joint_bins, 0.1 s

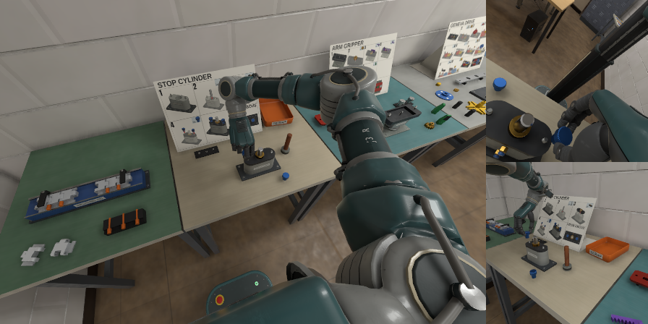R joints 86 33 -107 70 118 -100 -142, 508 -179 141, -1 2 -100, -100 7 1, 19, tips 16 28 124, 24 62 125, 6 62 125, -10 43 56, -22 41 51. Torso joints 811. Base. Head -20 55. Camera 123 -28 671, 54 -20 -82, -34 -94 0

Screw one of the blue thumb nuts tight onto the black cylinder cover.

129 127 127 128 126 127 122 10 128 128 128 128 128 128 128 128 128 128 128 128 128 128 128 127 128 128 128 128 128
